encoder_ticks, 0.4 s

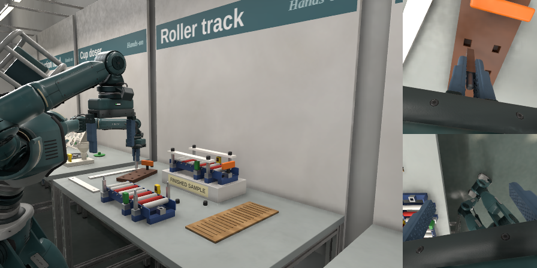R joints 140 69 -106 104 -64 116 -95, 359 -360 340, 0 0 -100, -73 -68 0, 110. L joints 90 81 -91 77 -90 89 -130, 419 568 100, 0 0 -100, 80 -60 0, 11. Torso joints 399. Base. Camera 415 -1147 468, 22 97 -13, 97 -22 1
3644,2830,841,3227,1316,3363,969,110,3072,2965,1011,2930,1027,3058,570,11,399,0,0,2048

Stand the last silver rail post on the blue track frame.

3644,2830,841,3227,1316,3363,969,110,3092,2961,1054,3121,1033,3125,694,0,399,0,0,2048
